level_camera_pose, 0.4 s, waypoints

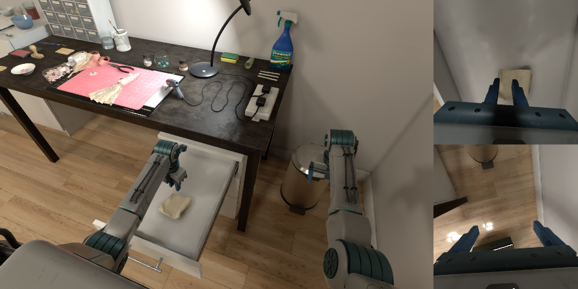R 394 702 474, 14 99 -7, 86 -16 -48, 110. L -170 801 536, 0 100 -1, 84 0 -55, 24. Head 21 46. Camera 1371, 0 72 69, 100 0 0
R599675368514599493586484452110 L458700384500600499584500445024 E500500

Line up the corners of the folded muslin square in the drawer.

L456705384501600499560498420031
